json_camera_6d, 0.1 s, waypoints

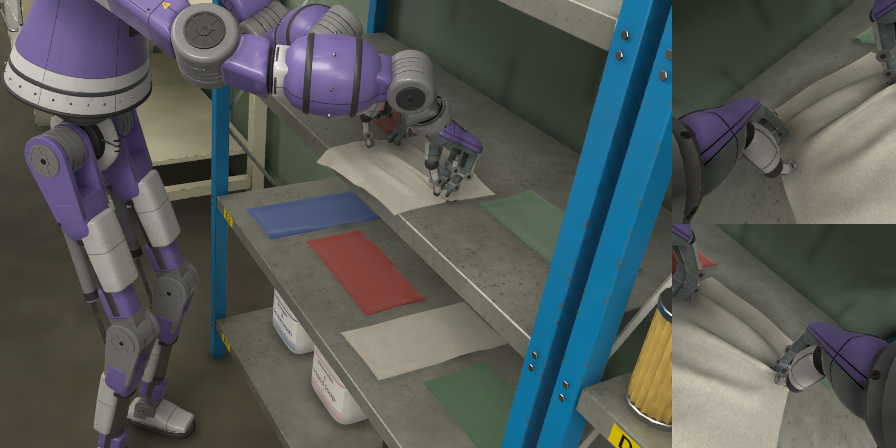R 174 -60 1265, -8 85 51, 88 -18 44, 0, tips 16 38 124, 25 48 125, 7 47 125, -10 43 56. L 83 -152 1404, -8 86 51, -88 18 -44, 35, tips 15 -23 124, 23 -75 125, 6 -70 124, -10 -40 66. Camera 1549, 9 -85 -51
{"right": {"position": [0.174, -0.060, 1.265], "rotation": [-0.469, -0.487, 0.737, 0.880, -0.181, 0.440], "gripper": 0.000, "thumb": [0.016, 0.038, 0.124], "index": [0.025, 0.048, 0.125], "middle": [0.007, 0.047, 0.125], "ring": [-0.010, 0.043, 0.056]}, "left": {"position": [0.083, -0.152, 1.404], "rotation": [0.466, 0.481, -0.743, -0.881, 0.176, -0.439], "gripper": 0.035, "thumb": [0.015, -0.023, 0.124], "index": [0.023, -0.075, 0.125], "middle": [0.006, -0.070, 0.124], "ring": [-0.010, -0.040, 0.066]}}

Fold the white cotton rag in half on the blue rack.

{"right": {"position": [0.173, -0.055, 1.268], "rotation": [-0.459, -0.489, 0.742, 0.884, -0.171, 0.435], "gripper": 0.000, "thumb": [0.019, 0.073, 0.106], "index": [0.019, 0.033, 0.117], "middle": [0.004, 0.031, 0.115], "ring": [-0.010, 0.043, 0.056]}, "left": {"position": [0.083, -0.150, 1.407], "rotation": [0.475, 0.477, -0.740, -0.877, 0.182, -0.445], "gripper": 0.003, "thumb": [0.018, -0.048, 0.117], "index": [0.022, -0.062, 0.123], "middle": [0.006, -0.059, 0.121], "ring": [-0.010, -0.040, 0.063]}}
